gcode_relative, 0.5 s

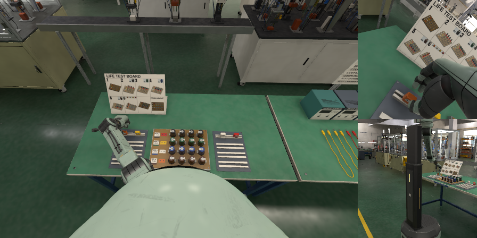R 647 372 79, 0 0 -100, 100 -2 0, 31, tips 19 32 149, 30 81 150, 8 82 150, -13 48 80. Base. Head 0 55. Camera 102 0 979, 57 0 -82, 0 -100 0

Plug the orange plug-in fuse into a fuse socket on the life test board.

G91 G1 X0.1 Y0.4 Z-22.2 A0.0 B0.0 C-0.5 S30.7
